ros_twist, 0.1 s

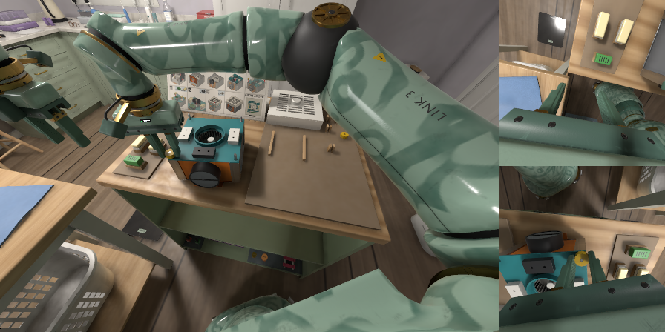R 521 81 971, 0 -1 -100, 19 98 -1, 24. L 578 282 1014, 0 0 -100, -47 -88 0, 60. Base. Head -17 50. Camera 187 -23 1262, 61 -19 -77, -29 -96 0

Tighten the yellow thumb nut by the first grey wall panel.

right_twist: {linear: {x: 0.000, y: 0.000, z: 0.000}, angular: {x: -0.01, y: -0.01, z: -1.80}}
right_gripper: {position: 0.022}
left_twist: {linear: {x: 0.000, y: 0.000, z: 0.000}, angular: {x: 0.00, y: 0.00, z: 0.00}}
left_gripper: {position: 0.060}
cmd_vel: {linear: {x: 0.000, y: 0.000}, angular: {z: 0.00}}
head: {pan: 0.00, tilt: 0.00}
